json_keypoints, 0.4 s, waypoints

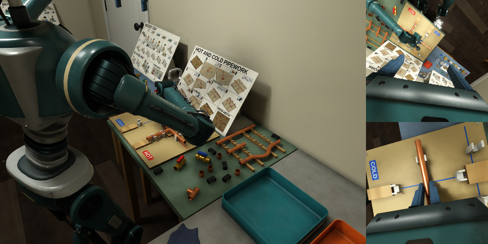R 456 -51 37, 19 43 -88, 92 -39 0, 14. L 417 1 511, 0 0 -100, 0 100 0, 110. Base. Camera -301 -658 683, 70 43 -58, 53 -85 1
{"right": {"points": [433.6, -102.3, 143.3, 440.4, -44.2, 37.1, 471.5, -57.5, 37.2]}, "left": {"points": [416.6, 1.3, 630.8, 416.6, 66.3, 510.8, 416.6, -63.7, 510.8]}, "base": [0.0, 0.0, 0.000]}

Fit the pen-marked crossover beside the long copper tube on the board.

{"right": {"points": [433.5, -102.3, 143.5, 433.4, -41.3, 37.4, 478.3, -60.5, 37.5]}, "left": {"points": [416.5, 1.3, 630.8, 416.5, 66.3, 510.8, 416.5, -63.7, 510.8]}}
